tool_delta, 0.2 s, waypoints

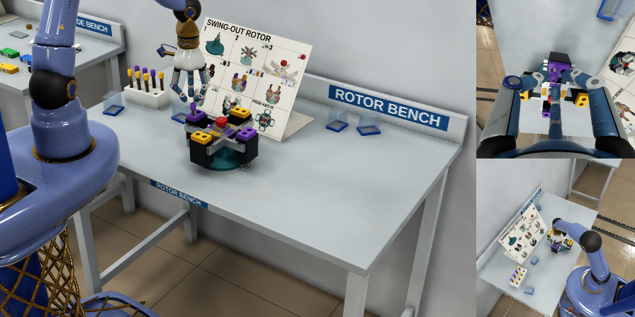R -138 768 1560, -1 100 0, 84 1 54, 23, tips 0 -20 146, 17 10 147, -17 9 146. Base. Camera 943, 0 53 85, 100 1 0

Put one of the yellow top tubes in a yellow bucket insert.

R582515483499500500499t500500500i500500500m499500500 B500500500
